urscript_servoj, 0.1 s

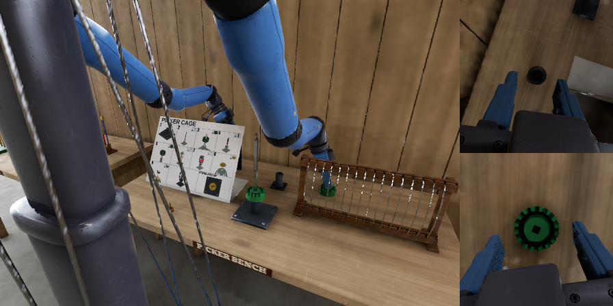R joints 9 30 52 -18 -77 74, 611 -369 814, 6 -32 -95, -98 -18 0, 84. L joints -5 44 44 32 -83 -83, 681 47 923, 4 -53 -85, -100 -9 0, 45. Torso joints 734. Base. Camera -331 -381 1309, 84 38 -40, 40 -92 -3
servoj([0.1586, 0.5291, 0.9122, -0.3182, -1.3424, 1.2908]) # right
rq_move(27) # right
servoj([-0.0844, 0.7631, 0.7695, 0.5581, -1.4489, -1.4402]) # left
rq_move(133) # left
set_torso([0.734])
set_base([0.000, 0.000, 0.0000])

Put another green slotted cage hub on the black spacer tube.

servoj([0.1664, 0.5569, 0.8143, -0.3232, -1.2716, 1.3051]) # right
servoj([-0.0968, 0.7826, 0.6840, 0.5620, -1.3851, -1.4654]) # left
rq_move(134) # left
